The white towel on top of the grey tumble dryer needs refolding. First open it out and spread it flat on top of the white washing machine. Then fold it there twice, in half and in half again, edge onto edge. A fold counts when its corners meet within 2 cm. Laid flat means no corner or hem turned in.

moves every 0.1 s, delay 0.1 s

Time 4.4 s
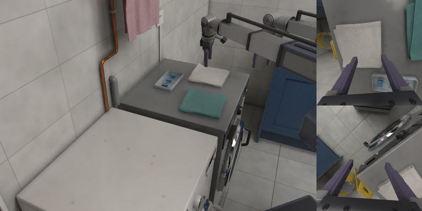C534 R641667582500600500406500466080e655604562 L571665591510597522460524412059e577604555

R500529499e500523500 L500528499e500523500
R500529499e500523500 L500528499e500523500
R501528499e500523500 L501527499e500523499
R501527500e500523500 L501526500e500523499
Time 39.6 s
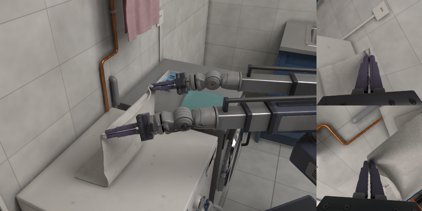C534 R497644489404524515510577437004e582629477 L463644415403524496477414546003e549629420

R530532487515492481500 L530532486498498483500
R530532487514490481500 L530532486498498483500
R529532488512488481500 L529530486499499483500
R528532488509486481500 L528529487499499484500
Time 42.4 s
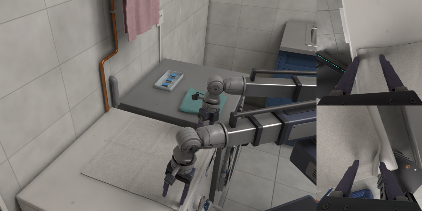C534 R549691465488599492581514557052e582629469 L515691391485599496410488542052e549629399

hold
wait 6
R501498500
R501493500e499495500 L500493501e499495501
R501486501e499487500 L500485501e499487501
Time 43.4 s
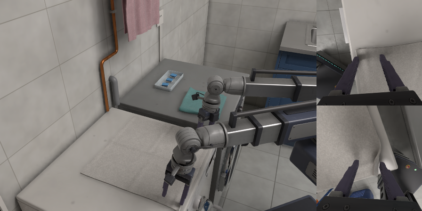C534 R549690465488599492581514557052e582628469 L515690391485599496410488542052e549628399

R500481501e498482500 L501480500e499482501
R501483501e499485500 L501483500e500485500
L501490500
hold
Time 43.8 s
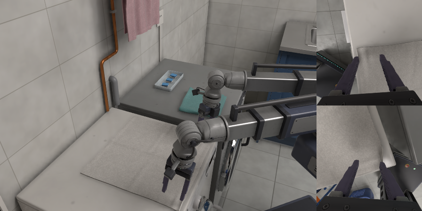C534 R550685465488599492581514557052e582623469 L515685391485599496410488542052e549623399

hold
hold
hold
hold
R503499501500510498500 L502499501500500499500
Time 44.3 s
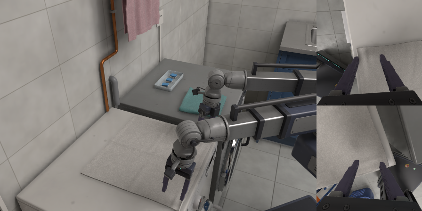C534 R549685465488599492581514557052e582623469 L515685391485599496410488542052e549623399

R505499502499520497497 L503499501500500498497
R508500502499529496500 L504499500501501497500
R510500503500533496500 L505499499502501496500
R510500503501535496500 L506499499502501496500
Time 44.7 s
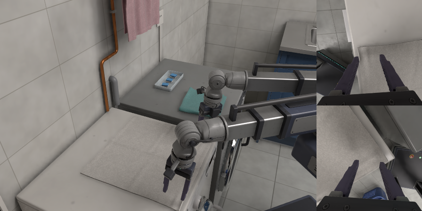C534 R552685466491599495597510524050e583623467 L516685390489599498410491543049e548623398

R509499503501536496495 L505499500501500496496
R509499503501536496500 L506499500501500496500
R510499502501534497500 L505499500502501496500
R508499502501529498500 L505499500502501497500
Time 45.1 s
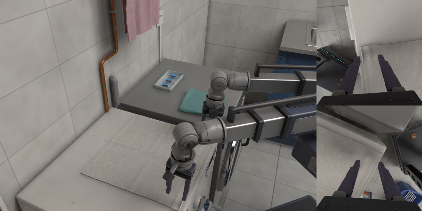C534 R556685467495600500597505475045e584623465 L518685390494600500410495543045e547623397

R506499502500521498500 L503498500501501498500
R503499502500512499500
R502499501 L501498500500500499500
hold
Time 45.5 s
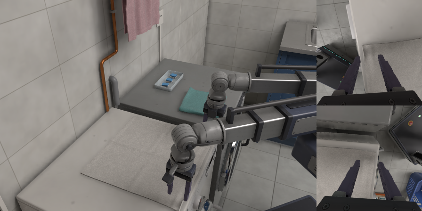C534 R557685467496600502590504456045e585623465 L519686390496600501410496544045e546623396

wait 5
L501498501
hold
hold
hold
hold
R500500501 L501499501
R500501501 L501500501
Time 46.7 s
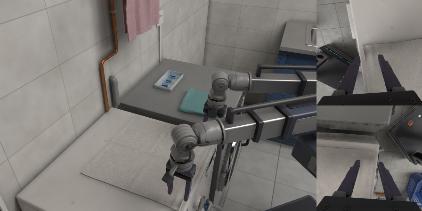C534 R557685467496600502590504456045e585623465 L519686390497600501410496544045e546623396

R501502501 L500501501
R501502501 L500501500
R501502501 L501502500
R500502500 L501502501
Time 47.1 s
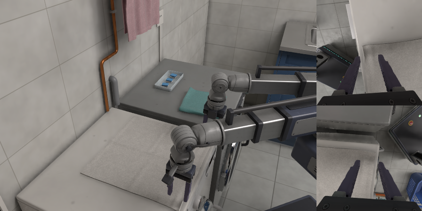C534 R557687467496600502590504456045e585624465 L519687390497600501410496544045e546624396

R501503500 L501502501
R501503501 L500503501
R501504501 L501503500
R500504501 L501503501
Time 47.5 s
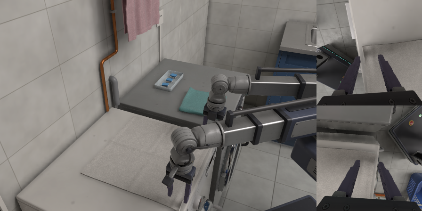C534 R557688467496600502590504456045e585625465 L519688390497600501410496544045e546625396

R500504500 L501504501
R501504501 L500504501
R501504501 L500504500
R501504501 L501503500
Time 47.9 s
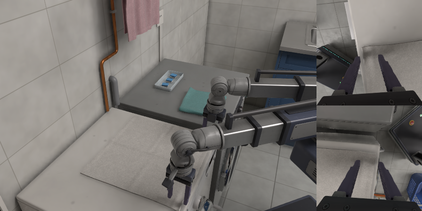C534 R557691467496600502590504456045e585627465 L519691390497600501410496544045e546627396

R501504500 L501503501
R501504500 L501503501
R500504501 L500503501
R500503501 L500503501
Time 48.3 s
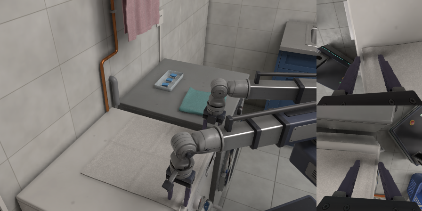C534 R557693467496600502590504456045e585630465 L519693390497600501410496544045e546630396

R501503501 L501502501
R501502501 L501502501
R501502501 L501501500
L500501500
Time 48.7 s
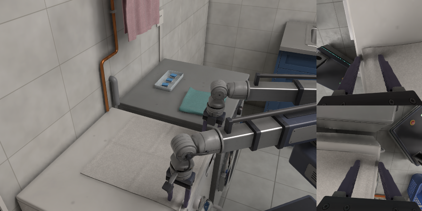C534 R557694467496600502590504456045e585632465 L519695390497600501410496544045e546632396

R500500500
R500500500
L501500501
L501499501
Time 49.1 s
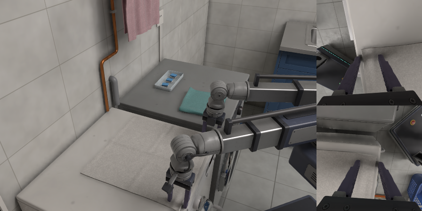C534 R557695467496600502590504456045e585632465 L519695390497600501410496544045e546632396

R501499501
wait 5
R500499500500500500460 L501498501500500500460
R500499500500500500460 L501498501500500500460
R501499501500500500460 L501498501500500500460
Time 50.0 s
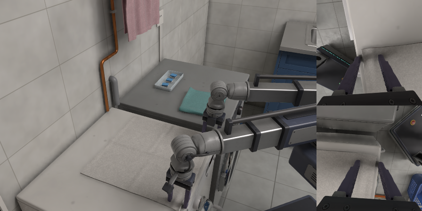C534 R557695467496600502590504456045e585632465 L519695390496600502410496544045e546632396

R501499501 L500498500500500500460
R501499501500500500460 L500498500500500500490
R500499500500500500490 L501498500500500500490
R500499500500500500490 L501498501499500499492
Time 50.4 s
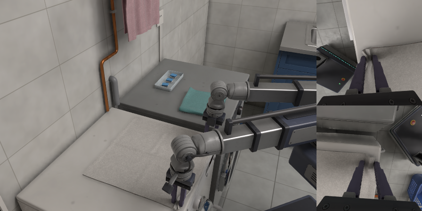C534 R557695467496600502590504456020e585632465 L519695390496600502410496544012e546632396

R501499501500500500492 L501498501499500499494
R501499501 L500498501500500500490
R501499501499500500495 L500498500500500500490
L501499500500500500493
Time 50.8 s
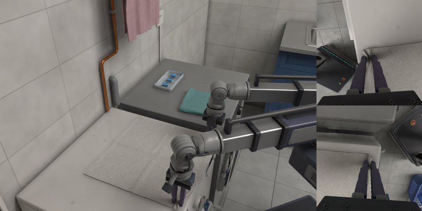C534 R557695467496600502590504456004e585632465 L519695390496600502410496544008e546632396

R501499501500500500500
L500499501500500500493
L500498501500500500493
L500498501500500500493
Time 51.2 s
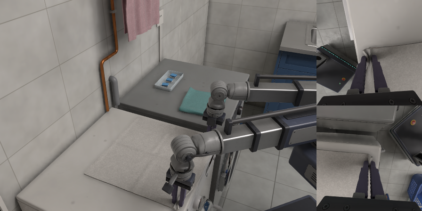C534 R557695467496600502590504456004e585632465 L519695390496600502410496544009e546632396

hold
hold
hold
hold
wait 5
